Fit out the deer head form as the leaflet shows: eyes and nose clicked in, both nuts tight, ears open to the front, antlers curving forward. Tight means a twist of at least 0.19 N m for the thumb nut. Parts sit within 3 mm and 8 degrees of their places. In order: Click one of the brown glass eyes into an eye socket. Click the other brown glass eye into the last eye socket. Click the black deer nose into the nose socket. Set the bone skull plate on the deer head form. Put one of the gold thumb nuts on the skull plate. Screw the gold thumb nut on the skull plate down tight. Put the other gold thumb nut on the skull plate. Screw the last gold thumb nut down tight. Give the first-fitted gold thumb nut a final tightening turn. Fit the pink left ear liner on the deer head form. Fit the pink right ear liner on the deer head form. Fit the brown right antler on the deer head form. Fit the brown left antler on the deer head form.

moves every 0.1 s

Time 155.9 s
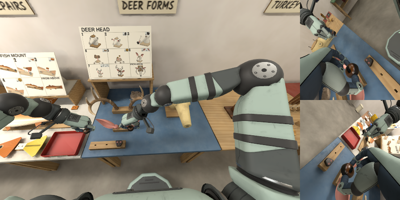C548 R476618306500600500400500499016t514519590i514558591m505538554r492536548e564540300 L424618303500600500400500495016t515481590i514442591m505462554r491464548e375562245 E497548

B500440500
B500446500
B500455500
B500466501
B500480501
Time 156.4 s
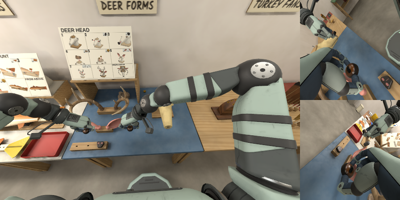C548 R475618306500600500400500499016t514519590i514558591m505538554r492536548e562540300 L423618303500600500400500495016t515481590i514442591m505462554r491464548e373562245 E497548

hold
hold
hold
hold
hold
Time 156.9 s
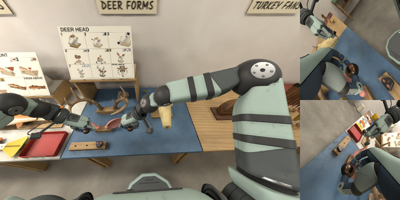C548 R476618306500600500400500499016t514519590i514558591m505538554r492536548e565540300 L424619303501600500400501495016t515481590i514442591m505462554r491464548e376562245 E497548

hold
hold
hold
hold
hold
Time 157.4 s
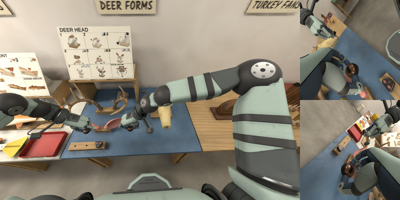C548 R476618306500600500400500499016t514519590i514558591m505538554r492536548e564540300 L424618303500600500400500495016t515481590i514442591m505462554r491464548e375562245 E497548

R506499499499501501500 L504499499500499499500
R513497500499503502500 L508498500499497498500
R519496501498505504500 L512498501498495497500
R523494502497507505500 L515498501497493495500
R528493502496508505500 L517498502497491494500
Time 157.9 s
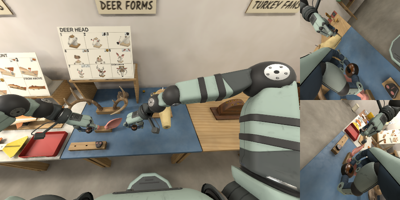C548 R482617307495600497400495506016t514519590i514558591m505538554r492536548e573541298 L428618304505600497401505488016t515481590i514442591m505462554r491464548e375563245 E497548

R531491502496509506500 L519497503496490493500
R532491502496509507500 L520497503496490492500
R532492503496509507500 L521496502497490492500
R533493503495510506500 L521496503497490493500t499497499i501504499
R533492502495510506500 L520496503496490493500
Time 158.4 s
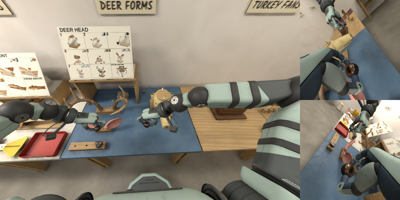C548 R497612308483598491404485523016t514519590i514558591m505538554r492536548e594545290 L438617306519598493406516470016t514481590i514442591m505462554r491464548e374566244 E497548

R533492502496509507500e538518476 L520497503496490493500
R532491502496509507500 L520497502496490492500
R533492502495509506500 L520496502496490492500
R533492502495510506500 L519496502496490492500
R532492502496510507500 L519497502497489493500
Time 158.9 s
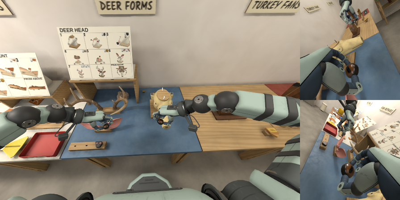C548 R514608310469594488412476541016t514519590i514558591m505538554r492536548e612554275 L448615308533594490416525452016t514480590i515441591m505462554r491464548e374568244 E497548

R530492502496509507500 L519498502497489493500
R526495503496509506500 L519498503496490492500
R522498505495510506500 L519498503496490492500
R518501507495510506500 L518498503496490493500
R516502508495510507500 L518498502496490493500
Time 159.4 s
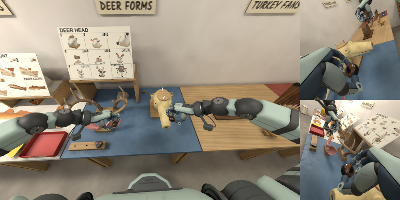C548 R526606312456589487424470557016t514519590i514558591m505538554r492536548e621564261 L458614310547588491430531436016t514480590i515441591m505462554r491464548e374568246 E497548

R514502508496510507500 L518498502496490493500
R514503508496510507500 L518499502497490492500
R514503508496510507500 L517499503497490492500
R514502507495510507500 L515500504496490493500
R514502508495510507500 L514501506496490493500
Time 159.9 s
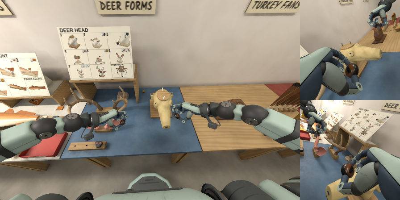C548 R532608317444582489438467571016t514519590i514558591m505538554r492536548e624572254 L467613311558581494445534423016t514480590i515441591m505462554r491464548e374568250 E497548

R513502508496510506500 L512502507496489493500
R513503508496510506500 L510502509496489492500
R513503507496510507500 L510502509497490492500
R513503507495510507500 L510502509497490493500
R513503507496510507500 L510502508496490493500
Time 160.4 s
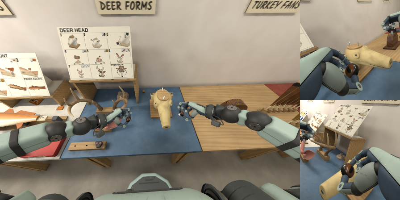C548 R539609322432573494458467584016t514519590i514558591m505538554r492536548e626578248 L474615317570572501467533412016t514480590i515441591m505462554r491464548e376568256 E497548

R513504507496510507500 L510502509496490492500
R513504507495510507500 L510502509496490492500
R512503507495510507500 L510503509496489493500
R512503507496510507500 L509503509497490493500
R513503507496510507500 L509503509497490493500
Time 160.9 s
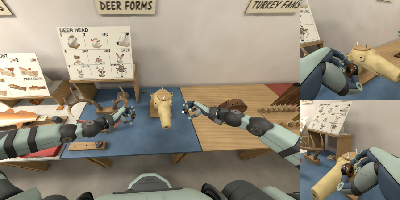C548 R546611326423563502478470593016t514519590i514558591m505538554r492536548e626582242 L479616322578562509488529405016t514480590i515441591m505462554r491464548e380569265 E497548

R513503506496510507500 L510502509496490493500
R512502507496510507500 L510502508496489492500
R512503507495510507500 L510503508496489492500
R513503507495510507500 L510503509496490492500
R513503507496510506500 L510503509497490493500t501498500i500504499
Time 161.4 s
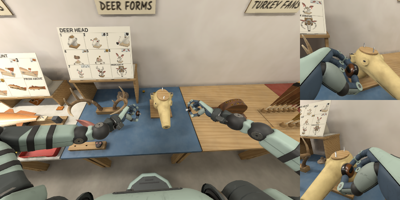C548 R552613331416554512499477597016t514519590i514558591m505538554r492536548e626585238 L485617328583552520509522403016t514480590i515441591m505462554r491464548e385572275 E497548

R512503508496510506500 L510502508497490493500
R510504508496510507500 L511502508496490493500
R504506510496510507500 L511503510496490493500e515514518
R498509513495510507500 L511504512496490493500
R490512517495510506500 L510506516497490493500
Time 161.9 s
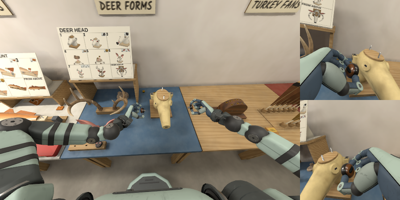C548 R556615337413544523518485597016t514519590i514558591m505538554r492536548e626584240 L491619334584544531529513405016t514481591i514442591m505462554r491464548e393578285 E497548

R485514520496509506500 L511508519497491493500
R484515521496509507500 L513511522497491494500
R485515521496510507500 L513510524497492494500
R487514519496509506500e487491542 L512510522497493495500
R487512516497508505500 L510508518498494495500
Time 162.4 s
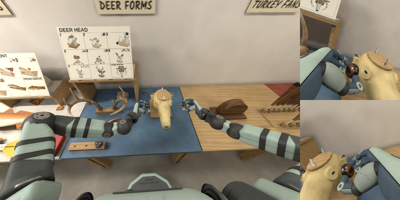C548 R549623348413537534535496594016t514519590i514558591m505538554r492536548e622575261 L498623345583537542543503410016t515481591i514442591m505462554r491464548e404583293 E497548

R489508512498506503500 L507506513499495497500
R492504508499504502500 L505505509499496498500
R496502503 L502503504
R498500500500501501500
hold
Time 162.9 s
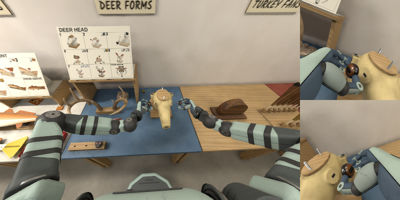C548 R546626352414534539541500591016t514519590i515558591m505538554r492536548e618575269 L500626350582535546549500413016t514481591i514442591m505462554r491464548e409586295 E497548

hold
hold
hold
L498500499
R498499498 L497500499
hold
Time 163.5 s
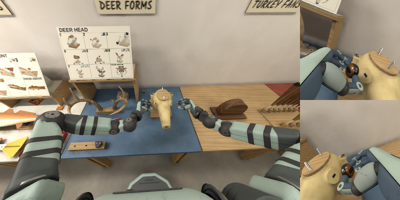C548 R546626352414534539541500591016t514519590i514558591m505538554r492536548e618575270 L500626350582535546549500413016t514481591i514442591m505462554r491464548e409586295 E497548

hold
R499499499 Lt500497499
hold
R498500499 L500500499
R495501500 L502500500
R492501501 L505502501501501500500
R490502501501500499500 L507503502
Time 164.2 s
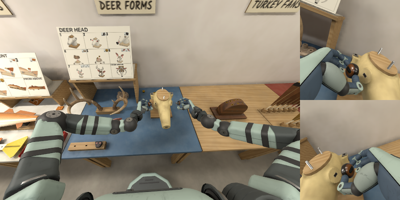C548 R544626353414534539541500591016t514519590i514558591m505538554r492536548e617575272 L501626351582534545548501412016t514481591i514442591m505462554r491464548e410586296 E497548

R489503502501501499500 L508504502502501501500
R489504503 L509503503502501501500
R490503503 L509503502502501501500
R492502501 L507502502501501500500
R495500500501501499500 L504501500501501500500
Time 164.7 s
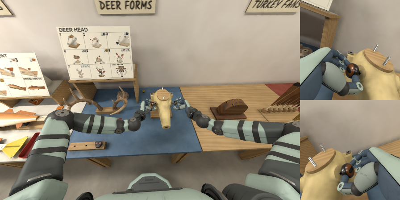C548 R539628354415534540542499591016t514519590i514558591m505538554r492536548e614575277 L506628353583534545547504412016t514481591i514442591m505462554r491464548e415587298 E497548

R497499499
hold
hold
hold
R498499499
L500500500
